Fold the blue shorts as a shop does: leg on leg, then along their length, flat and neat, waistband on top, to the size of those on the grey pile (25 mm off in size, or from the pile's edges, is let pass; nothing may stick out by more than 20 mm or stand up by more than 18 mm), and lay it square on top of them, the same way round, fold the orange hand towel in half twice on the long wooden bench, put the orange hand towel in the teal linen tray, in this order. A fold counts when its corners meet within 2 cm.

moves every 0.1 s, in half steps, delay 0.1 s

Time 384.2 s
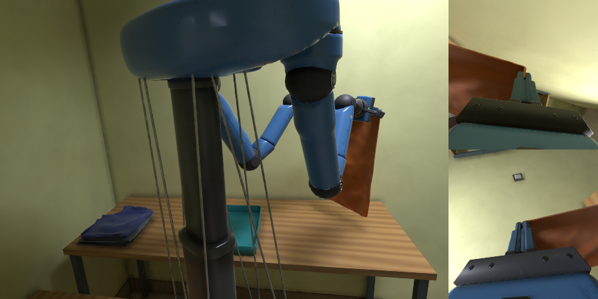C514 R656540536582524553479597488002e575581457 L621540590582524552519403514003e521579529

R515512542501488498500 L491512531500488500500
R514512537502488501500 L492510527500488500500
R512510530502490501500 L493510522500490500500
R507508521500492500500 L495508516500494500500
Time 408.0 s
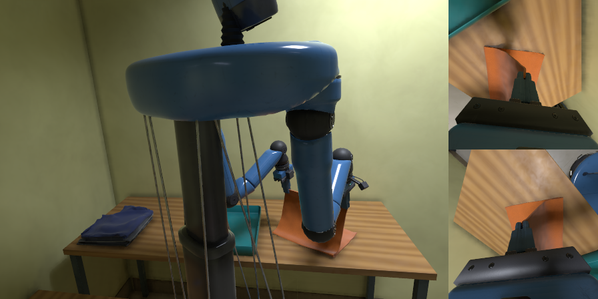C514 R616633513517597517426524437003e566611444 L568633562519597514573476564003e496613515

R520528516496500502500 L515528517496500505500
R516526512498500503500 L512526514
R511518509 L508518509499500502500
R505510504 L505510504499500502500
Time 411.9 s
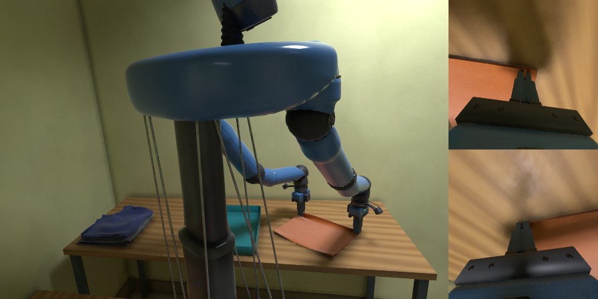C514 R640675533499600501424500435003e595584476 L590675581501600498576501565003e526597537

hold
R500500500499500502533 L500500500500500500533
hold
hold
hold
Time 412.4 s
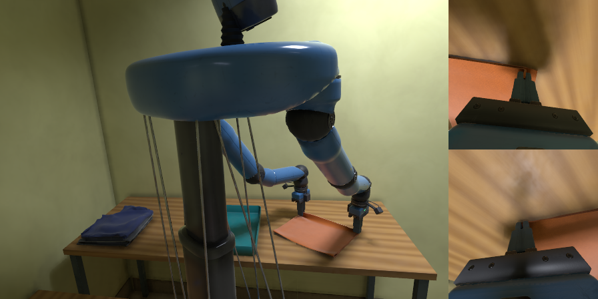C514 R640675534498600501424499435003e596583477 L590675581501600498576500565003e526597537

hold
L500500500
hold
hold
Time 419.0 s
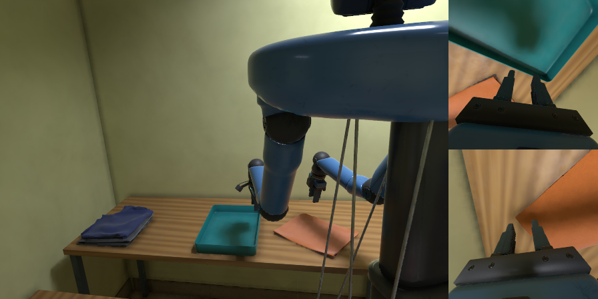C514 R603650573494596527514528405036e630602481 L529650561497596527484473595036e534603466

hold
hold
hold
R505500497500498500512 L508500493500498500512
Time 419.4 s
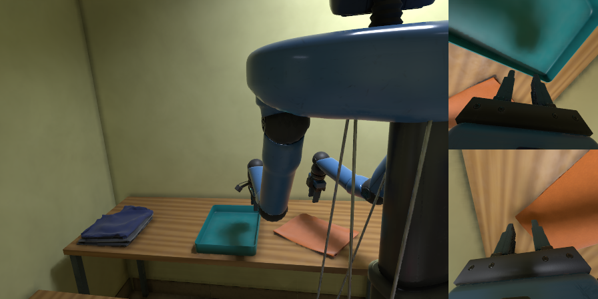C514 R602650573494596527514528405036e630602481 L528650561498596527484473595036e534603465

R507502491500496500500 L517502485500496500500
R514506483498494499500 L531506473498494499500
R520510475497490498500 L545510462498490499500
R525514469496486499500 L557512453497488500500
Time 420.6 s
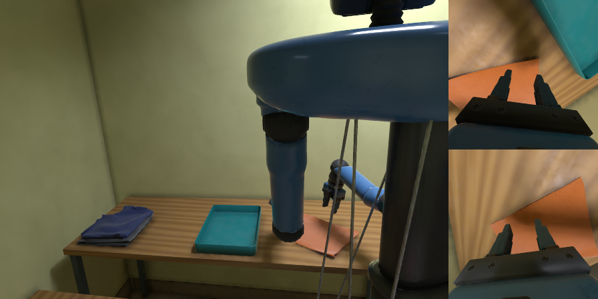C514 R616657556490597520537522410048e638609465 L558657536494597522462477590048e543611445

R531514463496484499500 L566518445497484498500
R532516462496484499500 L567516443497486498500
R534516463497486498500 L567514441496486499500
R531516463497486498500 L568514442496486499500
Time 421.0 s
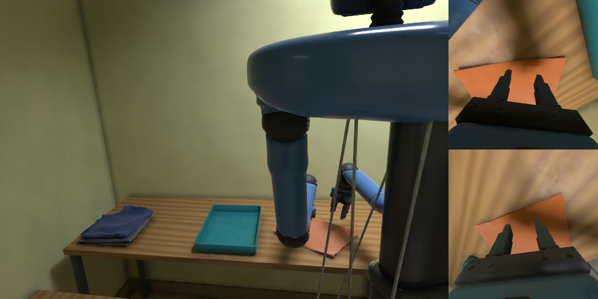C514 R624661547489598516549519415048e641611458 L575661522493598518450481584048e545612440

R531514463497484498500 L569514445497486498500
R532514466497484498500 L566516445495486496500
R530516465496486499500 L564518448495486496500
R527514468496486499500 L560516453497486498500
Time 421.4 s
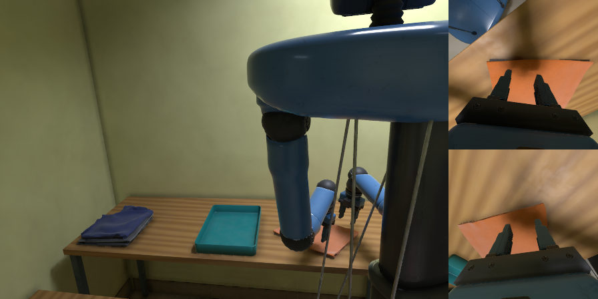C514 R631664540489599513558517420048e642613452 L588664511492598515442483579048e547612437

R524512473497488498500 L551510458497488498500
R518510481498492499500 L535506469497492498500
R511506486498496499500 L522504482498496499500
R505502494 L509502492
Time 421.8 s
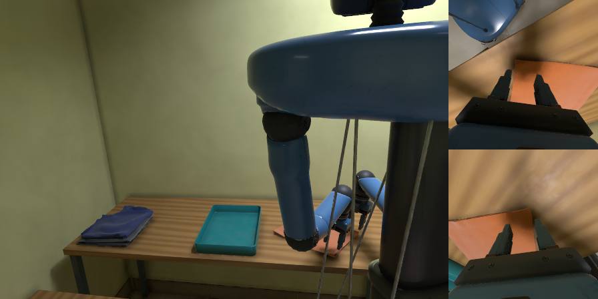C514 R637667533489599509566515426048e643613448 L600667500492599512433486573048e550612436

hold
hold
hold
hold
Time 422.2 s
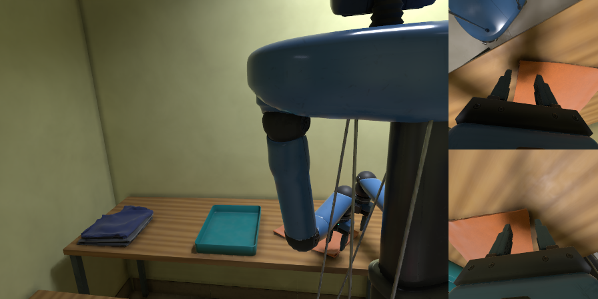C514 R637668532489599509566514427048e643613447 L602668499492599511433486573048e550612436

hold
hold
R499500502 L499500502
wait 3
R500502500 L500502500
R500506500500498500500 L500506500
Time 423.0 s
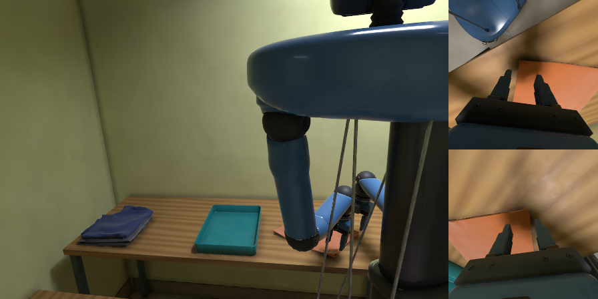C514 R637668532489599509566514426048e643613447 L601668500492599511433486573048e550612436

R499514502 L497514500
R498520503 L496520502
R496524505 L496526502
R498528506 L496528502
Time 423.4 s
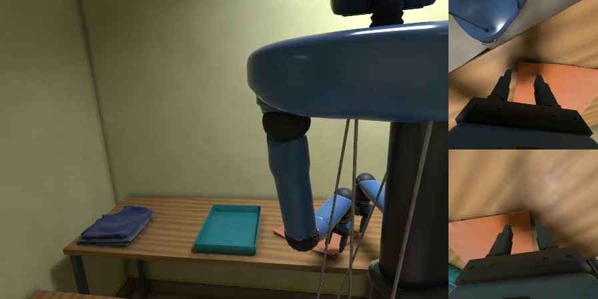C514 R637671533489599509567514427048e643613448 L601671500492599511433486573048e550612436

R496526505 L496526502500498500500
R498522503 L498524503
R499516502 L499516502
R499510502 L497508500
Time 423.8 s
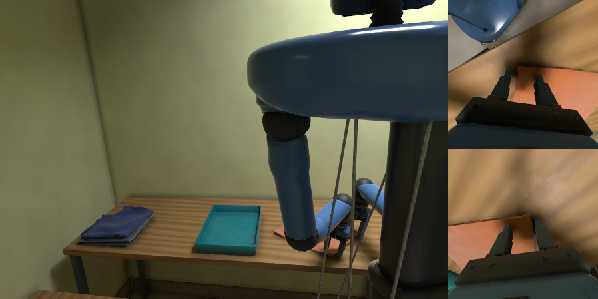C514 R636677534489599509567514427048e643613449 L600677500492599511432486572048e550612436

L500504500
L500502500
hold
hold
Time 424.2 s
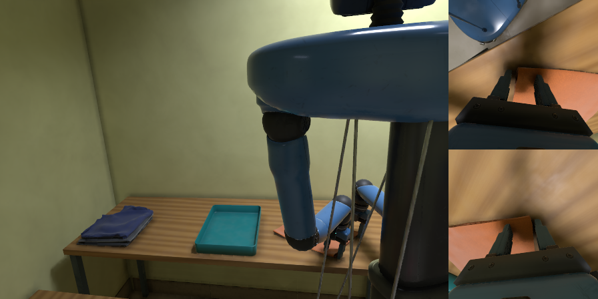C514 R636678534489599509567514427047e643613449 L600678501492599511432486572048e550612436

hold
R500502500 L500502500
hold
R498504499 L500504500
R498504499 L500504500
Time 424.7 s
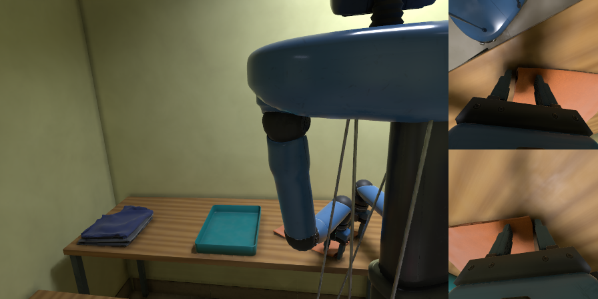C514 R636678534489599509567514427047e643613449 L600678501492599511433486572048e550612436

R500504500 L499504502
R499506502 L499506502
hold
hold
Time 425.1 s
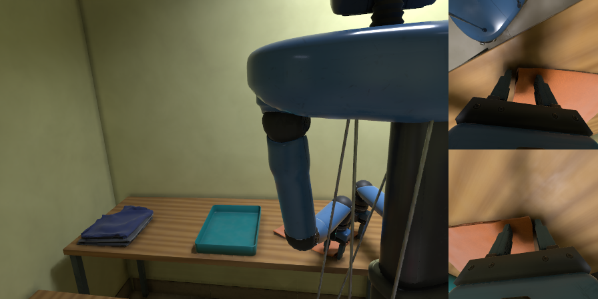C514 R636679534489599509567514427048e643613450 L600679501492599511433486573048e550612437

R499504502500498500485 L498504503500500500485
R496504505 L495504503
R495504506 L493504505
hold
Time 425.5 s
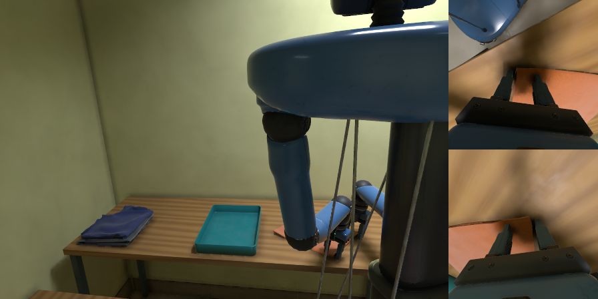C514 R636679534490599509567513427048e643613450 L600679501492599511433486573035e550612437

hold
hold
hold
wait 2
R499502502500500500490 L498504503500500500490
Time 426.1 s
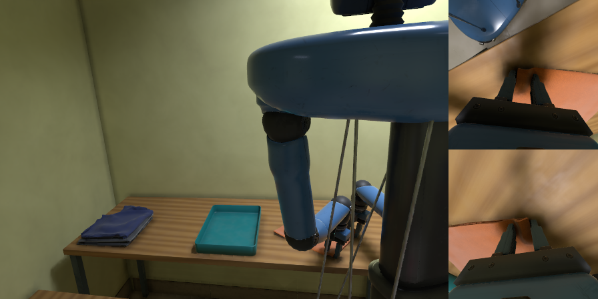C514 R635679535489599509568514428033e643613450 L599679501492599511433486573033e550612437

R498504503500500500490 L496504505500500500490
R498504503500500500490 L496504505500500500490
R499504502498502499490 L499504502498500499493
hold
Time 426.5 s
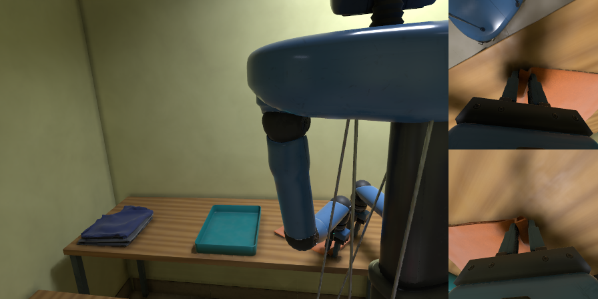C514 R634679536489599510567515428019e643613450 L599679502492599512433486573023e550612437

hold
hold
hold
hold
R500504500499500502491 L497504500498500499490
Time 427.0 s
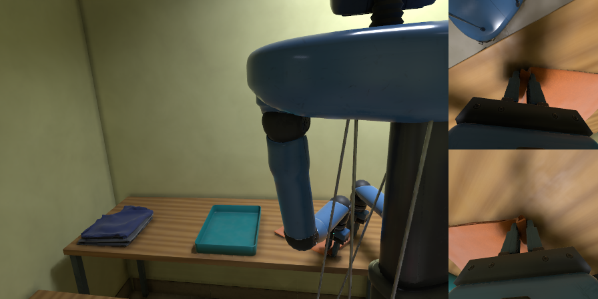C514 R634679536489599510567515427018e643613451 L599679502492599512433486572019e550612437

R498504503499500502491 L496504502498500499490
R498506503498500499491 L496506502499500502492
R499504502498500499491 L496504502499500502492
R502504501498500499494 L497504500498500499492
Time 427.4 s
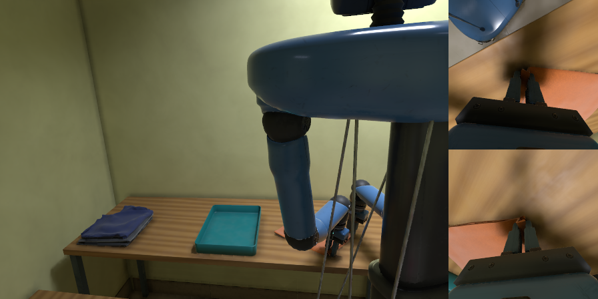C514 R634679536489599510567515427012e643613451 L598679503491599512433486572016e550612437

R502506501498500499494
R500506500498500499494
R501504498500500500495
R501504498500500500495 L497506500
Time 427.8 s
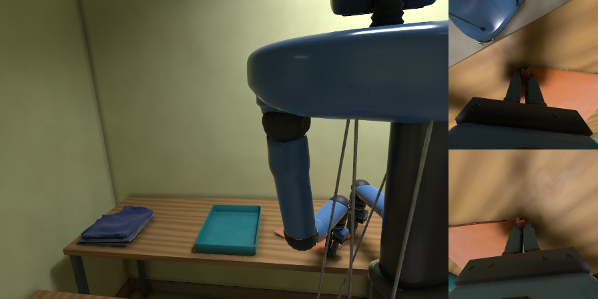C514 R634679536489599509567514427009e643613451 L598679503492599512432486572015e550612437

R501506498498500499495
hold
R500504500
hold
L497504500
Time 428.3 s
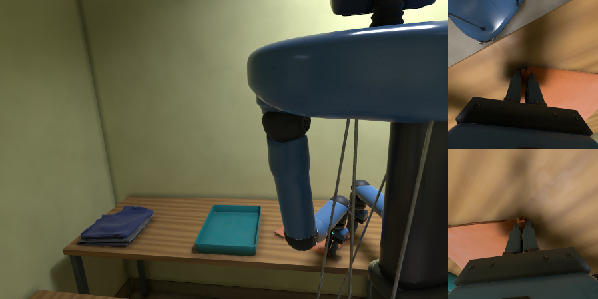C514 R634679536489599510567514427009e643613451 L598679503492599512432486573015e550612437

R502500501 L497500500
R502494501 L497494500
R500488503 L497488500499500502500
R498482503 L496480502
R496476505 L495474503
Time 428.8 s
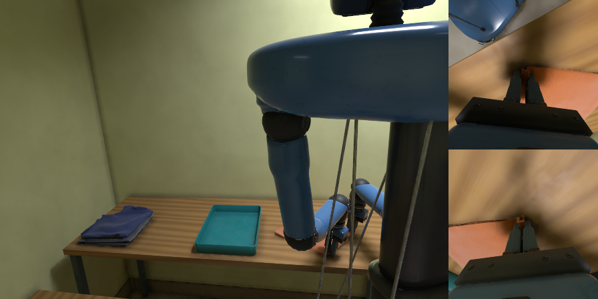C514 R634678536489599509567514427008e643613451 L598678503492599511433486573015e550612437

R495474506 L492474507
R493474509 L493476509
R491476511 L491476511
R491480511 L490480510
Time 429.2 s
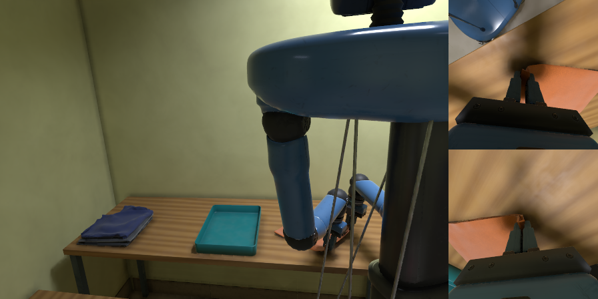C514 R633672538489599509567514427008e643613453 L597672504492599511433486573015e550612437

R491484508 L492486507
R493490505 L495490503
R498494503 L496494502
hold
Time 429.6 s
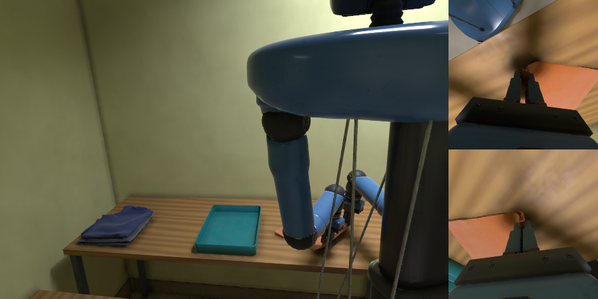C514 R631668540489599509567514427008e642612455 L595668506492599511433486573015e549612438

L500500500
hold
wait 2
R497498500 L497496500
R496494502 L496492502
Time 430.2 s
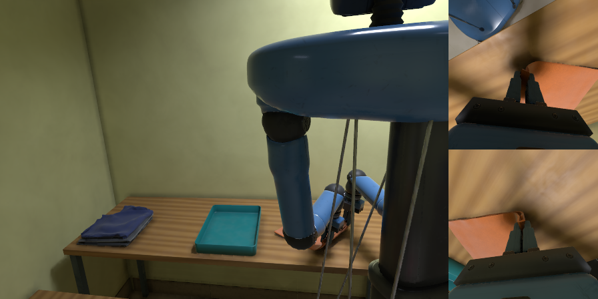C514 R631668540489599509567514427008e642612455 L595668506492599511433486573015e549612438

R492488507 L493486505
R490482510 L491482508502500501500
R489478514 L489478511
R486476517 L487474513
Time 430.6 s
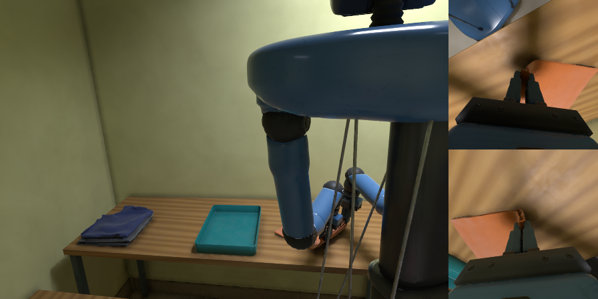C514 R629665541489599509567514427008e642612456 L593665508491599512433485573015e549612438

R485476516 L486474515
R485476516502500501500 L485476516502500501500
R484476518 L485476516
R482476519 L484476518
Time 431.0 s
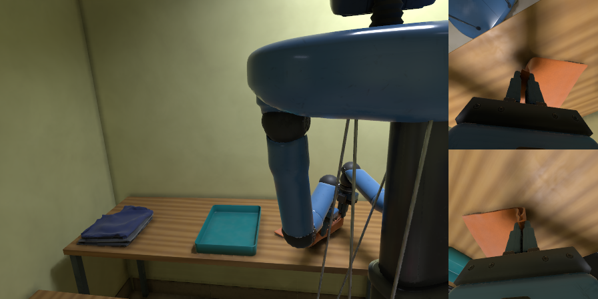C514 R626660545489599509567515427008e641611460 L590659511491599512433485573015e549611439

R482478519 L484478518502500501500
R482480519502500501500 L482480516
R484482518 L481480518
R482482519 L481480521
